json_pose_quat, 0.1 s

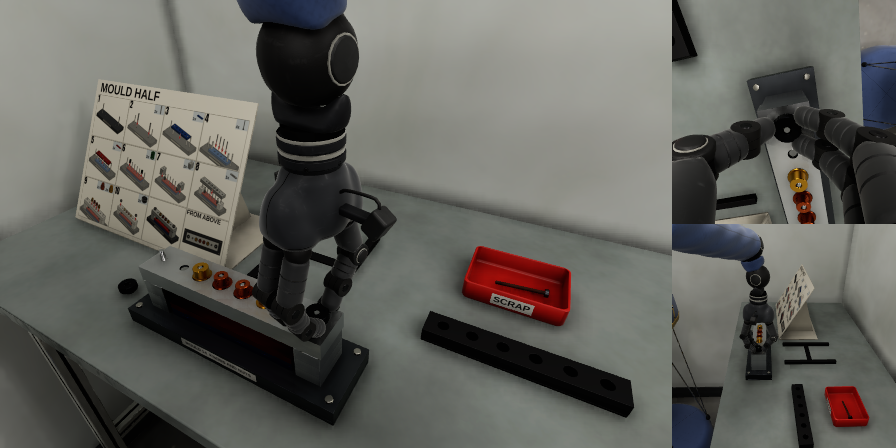R 583 -252 125, 0 0 -100, -97 26 0, 17, tips 0 -20 176, 15 19 177, -15 19 178. Base. Camera 319 -420 435, 74 40 -54, 47 -88 -1
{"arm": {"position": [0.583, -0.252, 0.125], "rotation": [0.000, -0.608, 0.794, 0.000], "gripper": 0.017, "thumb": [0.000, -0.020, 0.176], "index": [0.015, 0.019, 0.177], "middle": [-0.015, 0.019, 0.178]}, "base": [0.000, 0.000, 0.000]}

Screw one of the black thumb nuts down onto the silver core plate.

{"arm": {"position": [0.583, -0.253, 0.126], "rotation": [0.000, -0.425, 0.905, 0.001], "gripper": 0.002, "thumb": [0.000, -0.008, 0.171], "index": [0.015, 0.011, 0.175], "middle": [-0.015, 0.010, 0.174]}}
